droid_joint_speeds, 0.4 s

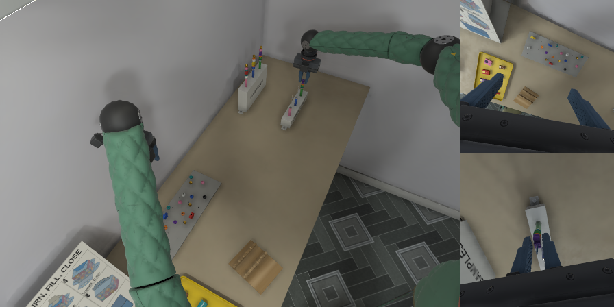R joints 50 82 -70 60 96 -70 -106, 586 -1006 138, 0 0 -100, -99 13 0, 18. L joints 71 0 -51 70 56 -116 55, 888 -150 421, 0 0 -100, 0 -100 0, 110. Torso joints 834. Base. Camera 501 206 1123, 22 -56 -80, -94 -33 -2

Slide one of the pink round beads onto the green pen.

[0.06, 0.17, 0.08, 0.26, -0.05, -0.13, 0.15, 0.84, 0.00, 0.00, 0.00, 0.01, 0.00, 0.00, 0.00, 0.00, 0.000, 0.000, 0.000, 0.000]
